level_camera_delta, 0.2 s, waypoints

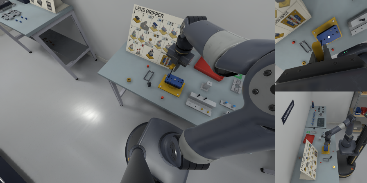R 196 449 362, 1 100 2, 72 1 -70, 17. Base. Head 30 64. Camera 611, 0 90 44, 100 0 0

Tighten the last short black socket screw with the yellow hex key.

R500500500499546501483 B500500500 E499500
